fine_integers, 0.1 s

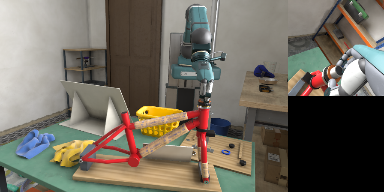R 793 -49 1040, 0 0 -100, 100 -9 0, 22, tips 16 20 107, 17 71 108, 6 44 67. Base. Camera 1470 -212 1234, -97 -6 -26, -6 100 2
79341,-4924,103992,-23152,-21229,25,2213,1624,2033,10674,1722,7111,10789,637,4379,6685,0,0,0

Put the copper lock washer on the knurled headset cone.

79365,-4911,103940,-23144,-21224,33,3100,1437,1567,10787,1522,8012,10789,637,4379,7085,-2,0,2
